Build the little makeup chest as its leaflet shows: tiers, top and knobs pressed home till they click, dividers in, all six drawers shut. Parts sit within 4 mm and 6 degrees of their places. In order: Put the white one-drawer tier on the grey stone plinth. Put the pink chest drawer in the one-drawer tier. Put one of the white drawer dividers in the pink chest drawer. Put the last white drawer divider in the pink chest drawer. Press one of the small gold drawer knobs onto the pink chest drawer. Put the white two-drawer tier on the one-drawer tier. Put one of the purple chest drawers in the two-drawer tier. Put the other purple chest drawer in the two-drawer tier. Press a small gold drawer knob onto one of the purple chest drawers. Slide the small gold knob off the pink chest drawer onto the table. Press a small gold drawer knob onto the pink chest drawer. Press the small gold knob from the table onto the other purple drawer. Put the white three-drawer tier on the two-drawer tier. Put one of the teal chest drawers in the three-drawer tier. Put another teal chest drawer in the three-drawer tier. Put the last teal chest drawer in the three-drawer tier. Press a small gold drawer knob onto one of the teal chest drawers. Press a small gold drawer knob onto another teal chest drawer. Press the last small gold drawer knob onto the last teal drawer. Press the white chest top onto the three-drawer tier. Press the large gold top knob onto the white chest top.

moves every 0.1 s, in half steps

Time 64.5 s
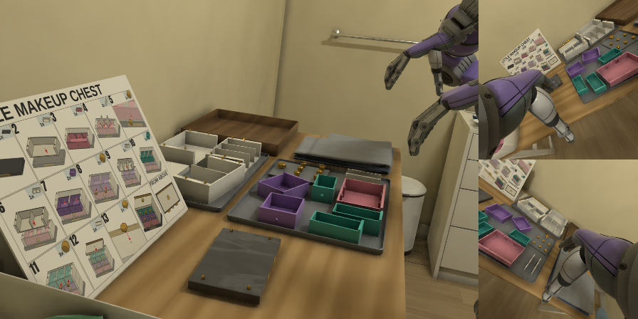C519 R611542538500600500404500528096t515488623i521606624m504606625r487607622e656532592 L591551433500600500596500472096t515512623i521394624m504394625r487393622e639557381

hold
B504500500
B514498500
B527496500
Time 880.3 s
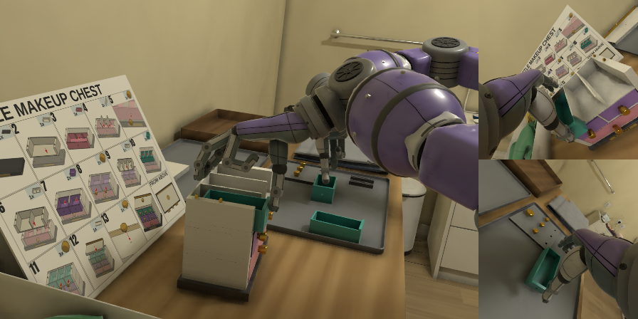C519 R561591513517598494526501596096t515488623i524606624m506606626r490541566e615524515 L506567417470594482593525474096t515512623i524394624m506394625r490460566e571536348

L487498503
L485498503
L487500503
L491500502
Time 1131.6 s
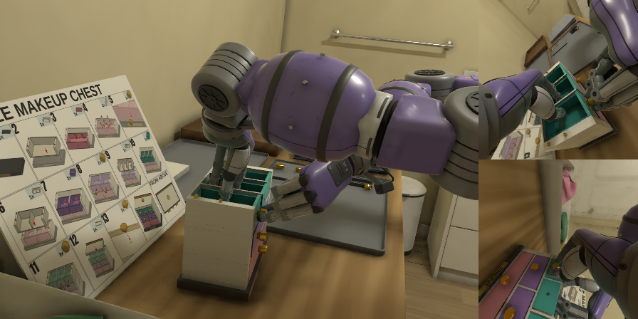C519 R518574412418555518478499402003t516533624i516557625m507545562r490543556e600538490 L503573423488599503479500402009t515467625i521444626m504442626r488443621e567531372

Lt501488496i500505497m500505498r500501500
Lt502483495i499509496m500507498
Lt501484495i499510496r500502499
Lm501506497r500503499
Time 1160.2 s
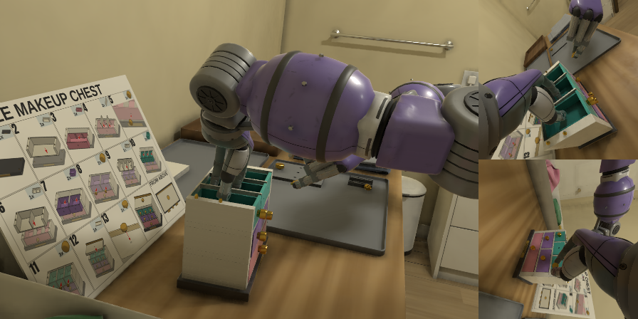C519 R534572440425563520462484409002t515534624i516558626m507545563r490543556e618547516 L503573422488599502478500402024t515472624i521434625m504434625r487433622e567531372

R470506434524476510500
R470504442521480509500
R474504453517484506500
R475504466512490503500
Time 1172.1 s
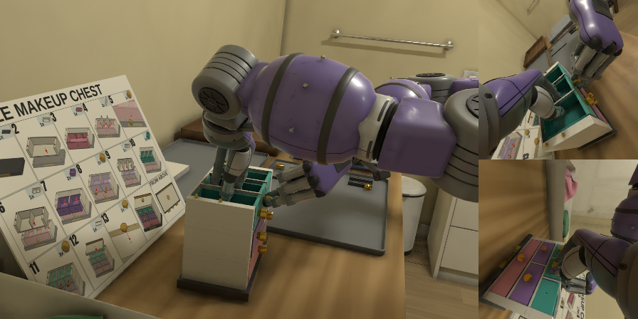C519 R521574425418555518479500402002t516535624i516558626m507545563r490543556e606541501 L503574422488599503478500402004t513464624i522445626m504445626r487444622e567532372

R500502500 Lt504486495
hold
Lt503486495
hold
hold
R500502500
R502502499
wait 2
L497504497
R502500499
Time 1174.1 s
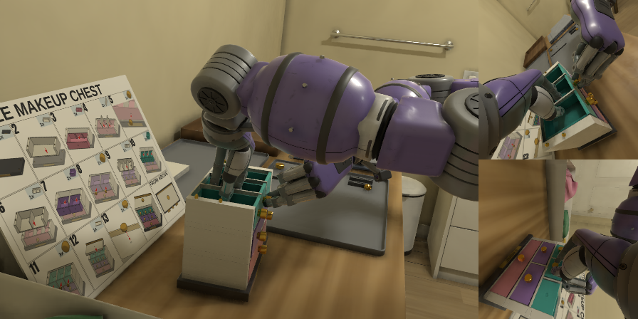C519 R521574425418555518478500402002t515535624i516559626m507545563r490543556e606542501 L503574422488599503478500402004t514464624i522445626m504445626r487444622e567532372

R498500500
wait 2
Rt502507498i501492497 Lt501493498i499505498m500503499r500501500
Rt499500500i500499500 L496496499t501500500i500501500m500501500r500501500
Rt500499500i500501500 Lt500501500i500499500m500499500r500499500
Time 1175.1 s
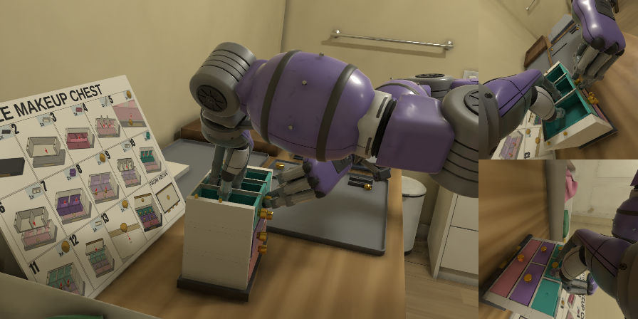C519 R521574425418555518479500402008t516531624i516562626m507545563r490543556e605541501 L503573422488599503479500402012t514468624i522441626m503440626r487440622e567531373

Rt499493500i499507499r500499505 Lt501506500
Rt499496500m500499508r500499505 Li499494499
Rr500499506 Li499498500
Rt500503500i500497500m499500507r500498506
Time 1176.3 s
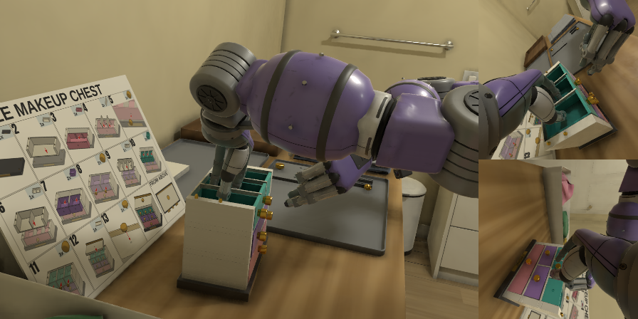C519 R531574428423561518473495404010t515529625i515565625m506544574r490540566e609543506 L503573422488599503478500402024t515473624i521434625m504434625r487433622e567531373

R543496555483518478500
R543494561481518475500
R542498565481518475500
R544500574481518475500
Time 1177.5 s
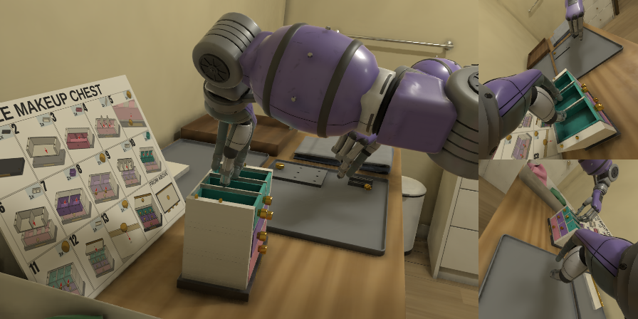C519 R562578477469595507434484426011t515528625i515565625m506543574r490541566e651537538 L503565424488599503478500402024t515473624i521434625m504434625r487433622e567527374

R547510591483518478500 L505492530
R545514588483518478500 L507494532
R540516585483516478500e557486509 L506500534
R537518580485514478500 L507504532
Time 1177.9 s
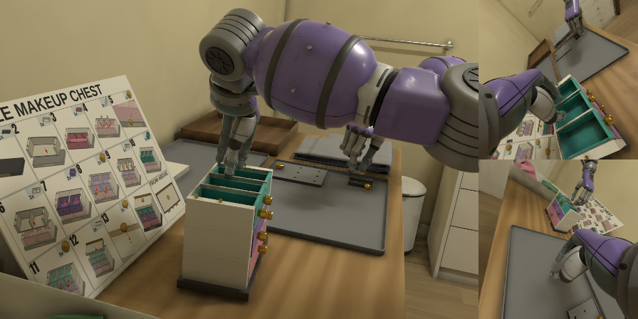C519 R574582498486599495422486439011t515528625i515565625m506543574r490541566e666535541 L505564431488599502478500402024t515473624i521434625m504434625r487433622e567526378

R534518574484514480500 L506508528e501498513
R533520569486514480500 L505512524
R531522563488514483500 L503516513
R528526558488512483500 L501522504
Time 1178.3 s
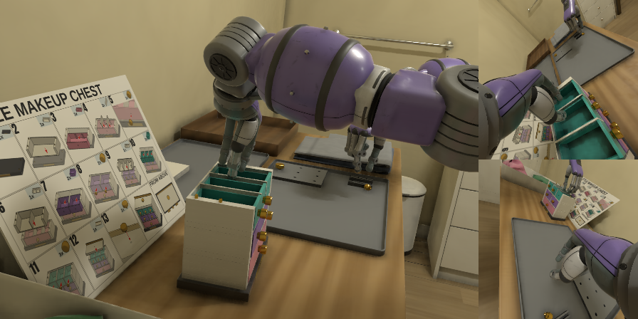C519 R581586511498599485415491448011t515528625i515565625m506543574r490541566e673533541 L505566435488599502479500402024t515473624i521434625m504434625r487433622e568527380

R524526557488512483500 L500522500
R524524557488512483500 L502524500
R526524557489512485500 L500522500
R526524555489512485500 L500522500
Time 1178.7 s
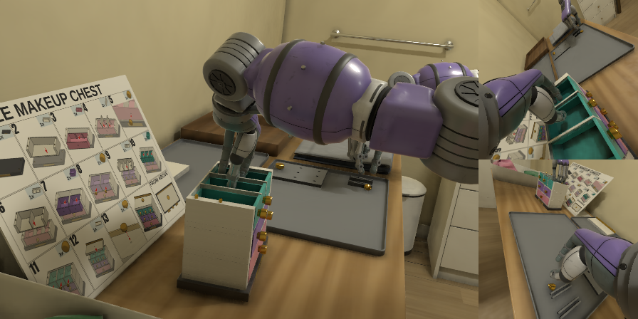C519 R586591522507597477411496456011t515528625i515565625m506543574r490541566e676534541 L506571435488599502479500402024t515473624i521434625m504434625r487433622e567530379

R521520544491508488500 L500516500
R512514527494506492500 L500512500
R507508514497504495500
hold
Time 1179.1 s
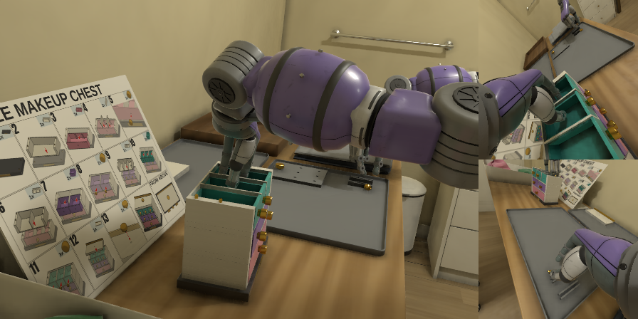C519 R590594528512595471408500460011t515528625i515565625m506543574r490541566e676535541 L506573435488599503478500402024t515473624i521434625m504434625r487433622e568531379

hold
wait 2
R498506500
R498512501
R498518501
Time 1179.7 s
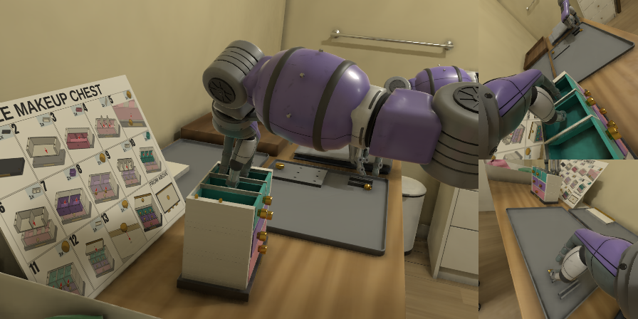C519 R590595528512595471408500460011t515528625i515565625m506543574r490541566e675535541 L506573435488599503478500402024t515473624i521434625m504434625r487433622e568531379

R498520501
R500518502
R500516500
R500512500
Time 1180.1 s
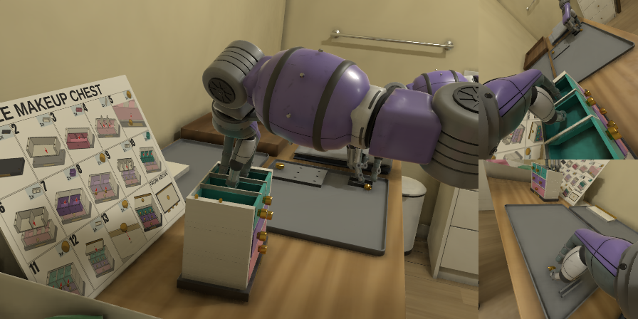C519 R589599529512595471408500460011t515528625i515565625m506543574r490541566e675536541 L506573435488599503478500402024t515473624i521434625m504434625r487433622e568531379

R500508500
R500504500
R500504500502498500500
hold
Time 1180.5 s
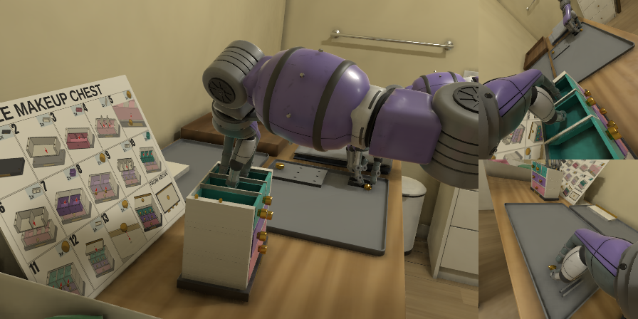C519 R589600529512595472408500460011t515528625i515565625m506543574r490541566e674537541 L506573435488599503478500402024t515473624i521434625m504434625r487433622e568531379

R500500500500500500500
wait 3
R502500499t500507500i500495500
R504500499
R504502499i500495500
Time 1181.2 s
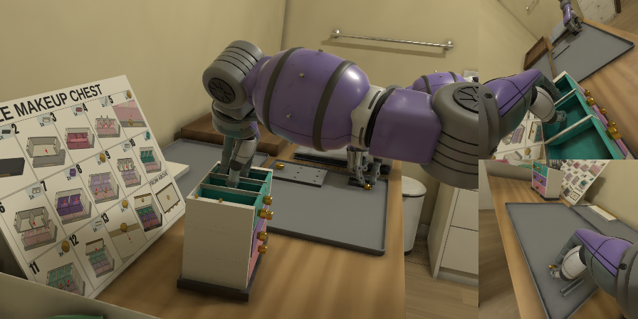C519 R590600529512595472408500460004t515533625i515562626m506543574r490541566e675537541 L506573435488599503478500402024t515473624i521434625m504434625r487433622e568531379

Rt500501500i500498500
R500500500t500505498i501495498m500500499r500500499
Rt500502500i500498500m499500500r500499500
Rt500503499i500497499
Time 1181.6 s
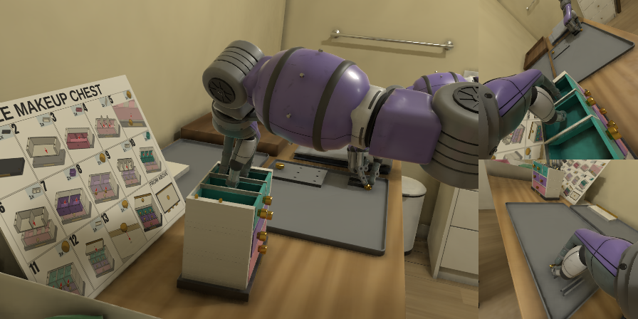C519 R590600529512595472408500460000t515537624i516557625m506543574r490540566e675537541 L506573435488599503478500402024t515473624i521434625m504434625r487433622e568531379

Rt501505499i501495499m500500498r500500498
Rt500499500i500500501m500500501r500501500
Rt500501500i500500501m501500500
Rt500505499i501496499m500500498r500500498
R500502500t500498501i500501500m500500501r500500501
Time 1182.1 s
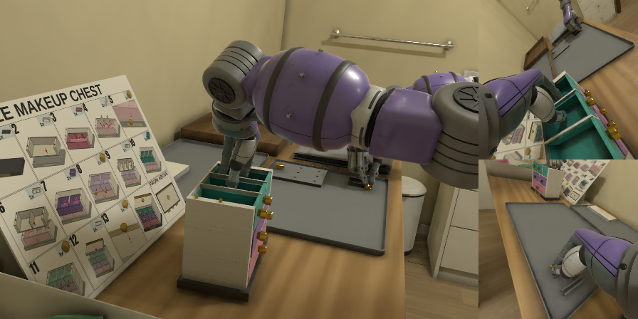C519 R590600529512595472408500460000t516540623i517555625m506543573r490541565e675537541 L506573435488599503478500402024t515473624i521434625m504434625r487433622e568531379

Rm500500501
R500504500r500500502
R498504500
Rt499498500
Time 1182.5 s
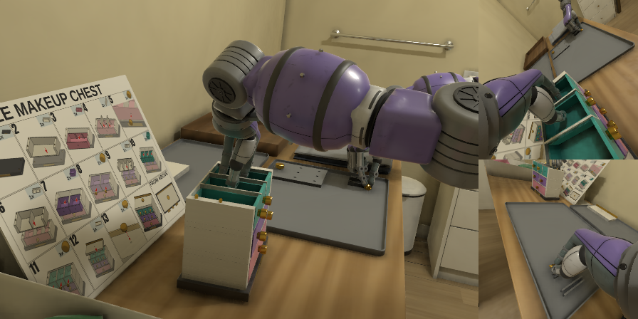C519 R590600529512595472408500460000t516538624i516557625m506543574r490541566e675537541 L506573435488599503478500402024t515473624i521434625m504434625r487433622e568531379

R500506500
hold
R500506498
Rt498498501
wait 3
R502506500t498498500
hold
hold
R502504499
R503504497t497498501
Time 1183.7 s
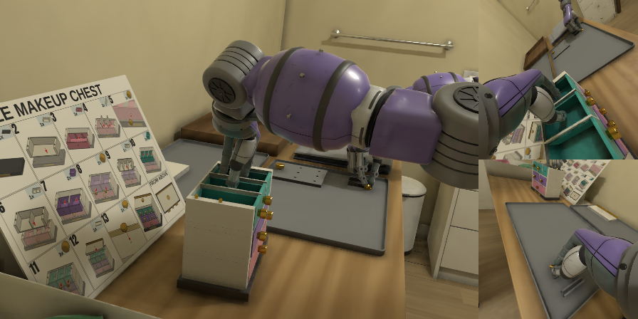C519 R590600528512595472408500460000t515537624i516557625m506543574r490541566e675537541 L506573435488599503478500402024t515473624i521434625m504434625r487433622e568531379

R503504495
R503506495
R503506495
R506506493t501498500
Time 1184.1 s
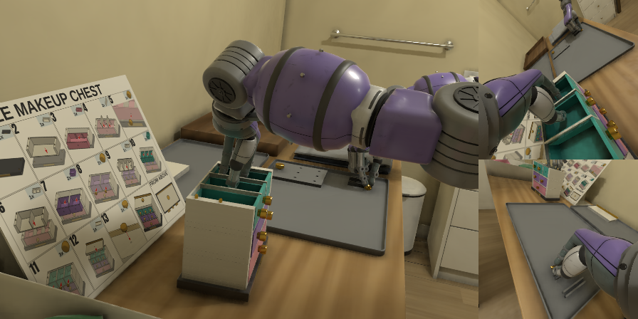C519 R590600527512595472408500460000t512537624i516557625m506543574r490541566e675536541 L506573435488599503478500402024t515473624i521434625m504434625r487433622e568531379

R504508493
R504508493t503498501
R504508493
R503502497
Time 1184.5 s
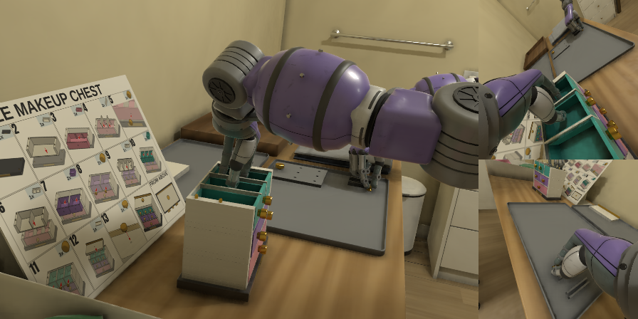C519 R591601526512595472408500460001t515535625i516557625m506543574r490541566e676537541 L506573435488599503478500402024t515473624i521434625m504434625r487433622e568531379

R503500497
R503500495
R503500495t501502499
Rt500502499i499499500
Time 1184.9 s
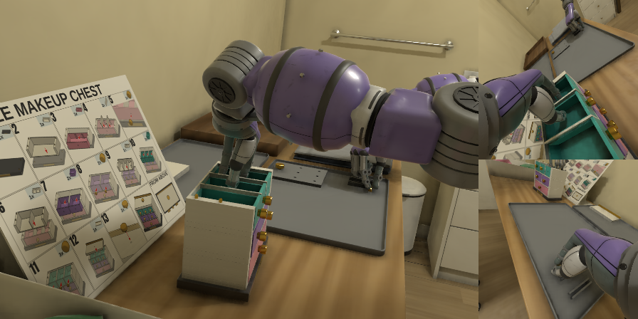C519 R591601525512595472408500460000t515536625i516557626m506543574r490541566e676536541 L506573435488599503478500402024t515473624i521434625m504434625r487433622e568531379

R500500498
Ri500499500
hold
hold
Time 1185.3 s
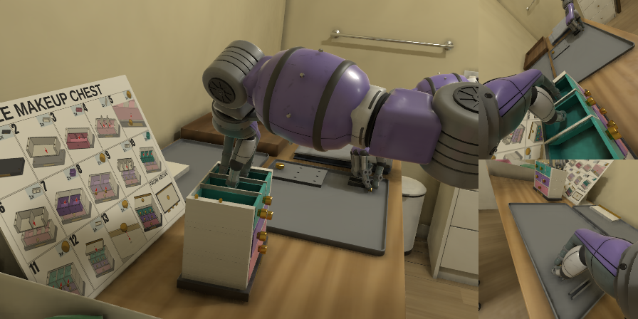C519 R591601525512595472408500460000t515536624i516557626m506543574r490541566e677536541 L506573435488599503478500402024t515473624i521434625m504434625r487433622e568531379

hold
R500498500
R500494498t500501500
R500488498
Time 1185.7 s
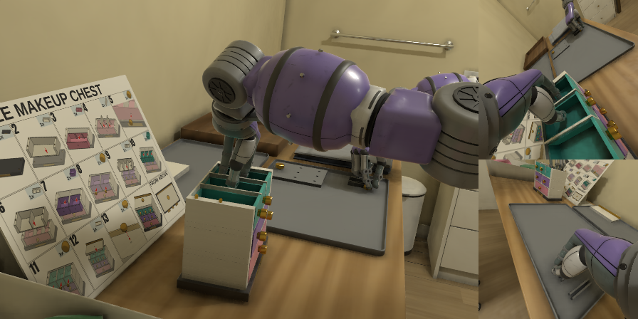C519 R592600525512595472408500460000t515537624i516557626m506543574r490541566e677536541 L506573435488599503478500402024t515473624i521434625m504434625r487433622e568531379

R500486498
R500488500
R500490502
R497492503
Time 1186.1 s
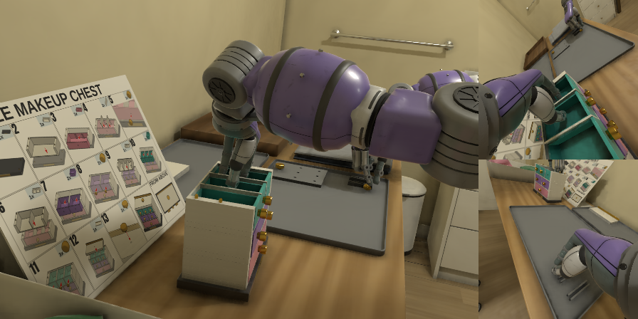C519 R591598525512595472408500460000t515537624i516557626m506543574r490541566e677535541 L506573435488599503478500402024t515473624i521434625m504434625r487433622e568531379

R496496507
R495498511
R495500511
R495500511
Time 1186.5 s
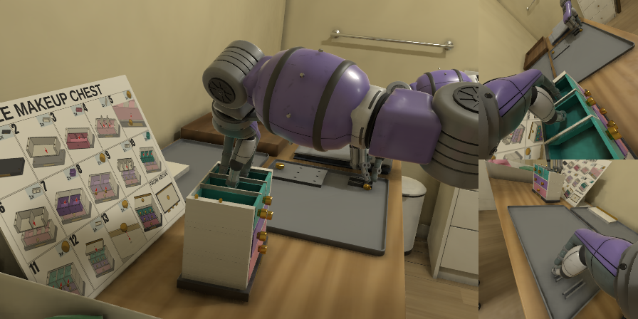C519 R590597527512595472408500460000t515537624i516557626m506543574r490541566e676536541 L506573435488599503478500402024t515473624i521434625m504434625r487433622e568531379

R497502512
R497502512
R495502511
R496504507
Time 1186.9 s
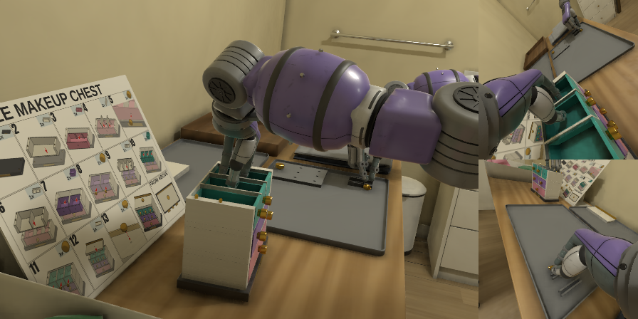C519 R590598529512595472408500460000t515537624i516557626m506543574r490541566e675536541 L506573435488599503478500402024t515473624i521434625m504434625r487433622e568531379

R497506503
hold
R500504500
hold
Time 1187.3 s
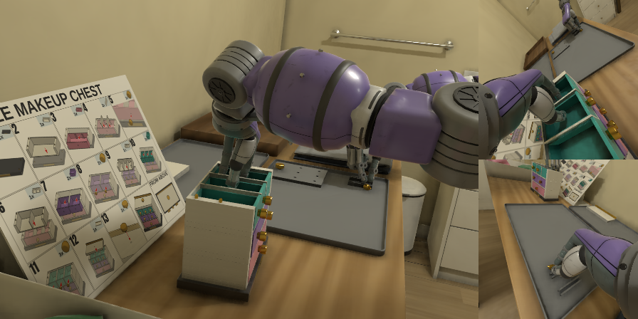C519 R590599530512595472408500460000t515537624i516557626m506543574r490541566e675537541 L506573435488599503478500402024t515473624i521434625m504434625r487433622e568531379

hold
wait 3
R498500500500498498500t500495500i499505500
R498502500503498495500t500493500i499507500
R497502497504496491500
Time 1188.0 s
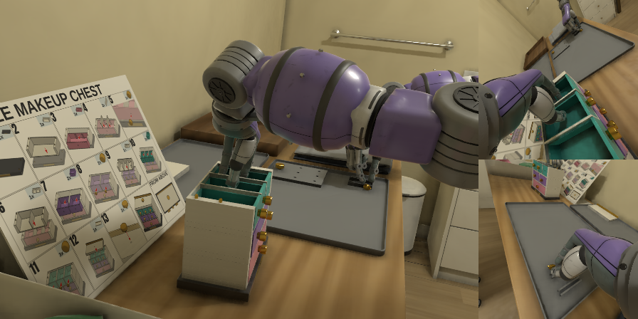C519 R589599529515595473409503459005t515532624i515561626m506543574r490541566e673537541 L506573435488599503478500402024t515473624i521434625m504434625r487433622e568531379

R497502497505494489500e480496499
R497502497505494489500
R497500495505494489500
R499502496507494487500
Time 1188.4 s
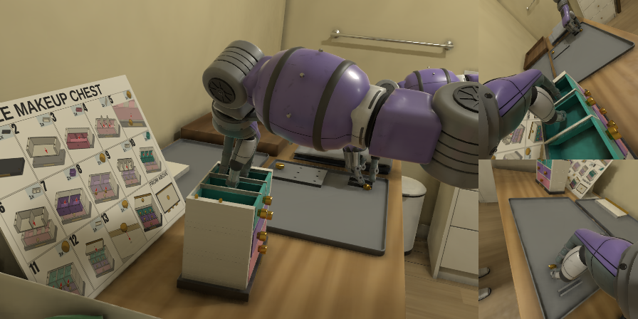C519 R589599529525594477412512455008t515531624i515563626m506543574r490541566e669537541 L506573435488599503478500402024t515473624i521434625m504434625r487433622e568531379

R497502497507494487500
R497502497507494489500
R497500497505494489500
R499500498504494491500
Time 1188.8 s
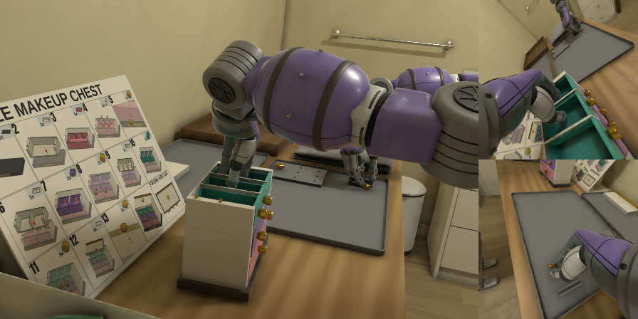C519 R589600528533593482415522452008t515530624i515563626m506543574r490541566e664537541 L506573435488599502478500402024t515473624i521434625m504434625r487433622e568531379

R499502498504496493500
hold
hold
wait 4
R498502500
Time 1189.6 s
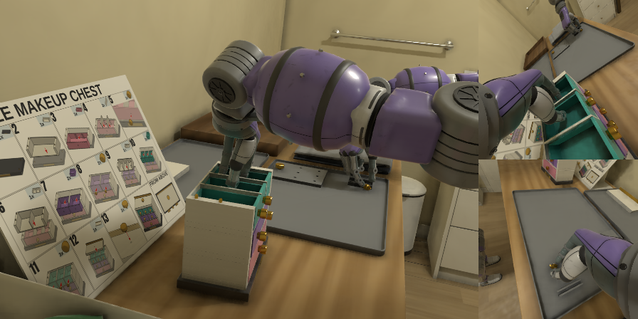C519 R589600528536592484416524451008t515530624i515563626m506543574r490541566e662537540 L506573435488599503478500402024t515473624i521434625m504434625r487433622e568531379

R498504500500498502500
R500506498
R502506500498498501500
R500506500
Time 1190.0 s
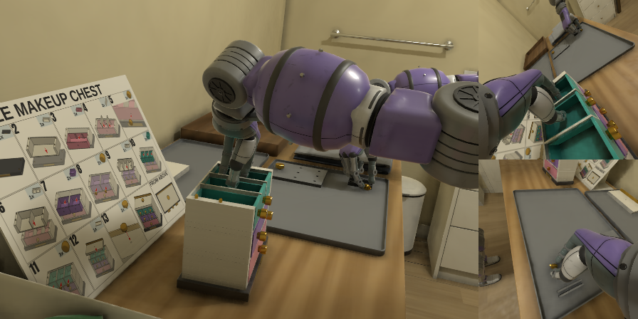C519 R589601528535592484416522450008t515530624i515563626m506543574r490541566e662538540 L506573435488599503478500402024t515473624i521434625m504434625r487433622e568531379

R500506500500498502500
R500504498500498502500
R500504500
R498504500
